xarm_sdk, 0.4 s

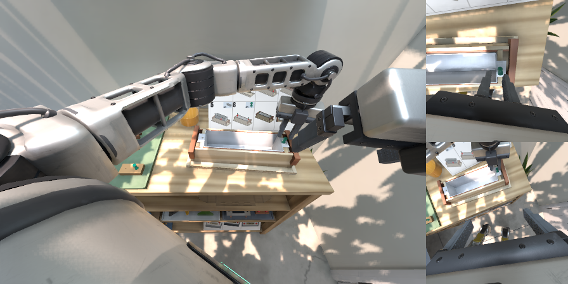R 313 -58 318, 38 14 -91, 34 -94 0, 110. L 525 -3 140, -1 -1 -100, 19 -98 0, 24. Base. Head 30 48. Camera 108 39 478, 58 34 -74, 50 -87 0
right.set_servo_cartesian([313.2, -58.2, 318.5, 179.9, -24.0, 20.2])
right.set_gripper_position(850)
left.set_servo_cartesian([524.8, -3.2, 140.4, 179.8, 0.8, 10.9])
left.set_gripper_position(187)
base.move(0.0, 0.0, 0.0)
head.move(30.1, 48.0)

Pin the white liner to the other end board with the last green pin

right.set_servo_cartesian([313.2, -57.6, 318.2, 179.9, -23.9, 20.2])
left.set_servo_cartesian([479.3, 62.6, 157.9, 180.0, 2.9, 17.3])
left.set_gripper_position(234)
